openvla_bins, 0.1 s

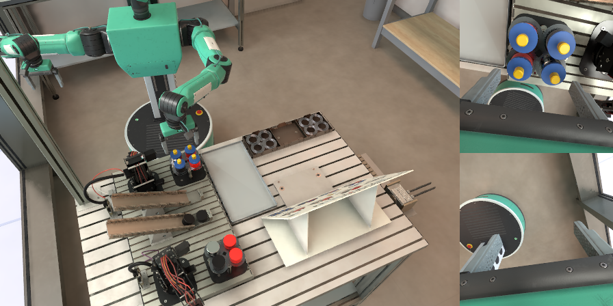R -812 -302 1535, 1 61 79, -99 12 -8, 110. L -177 -28 1262, 1 62 78, -92 31 -23, 105. Base. Camera 1926, -1 -62 -78

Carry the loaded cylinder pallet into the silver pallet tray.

128 128 128 128 128 128 255 128 132 134 128 128 128 244 128 128 128
